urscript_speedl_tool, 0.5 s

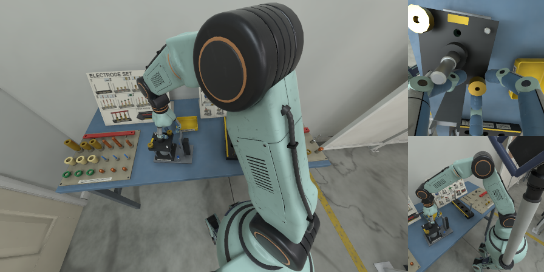R -164 512 387, 0 100 0, 40 0 92, 32, tips 0 -24 146, 21 12 147, -21 13 146. Base. Head -24 54. Camera 1520, 0 81 58, 100 0 0

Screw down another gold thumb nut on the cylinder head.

speedl(in_tool([0.000, 0.001, -0.001, 0.00, 0.00, -1.02]), a=5)
rq_move(190)
set_thumb([0.000, 0.000, 0.002])
set_index([0.000, 0.000, 0.000])
set_middle([0.000, 0.000, 0.000])
set_base([0.000, 0.000, 0.000])
set_head([0.00, 0.00])
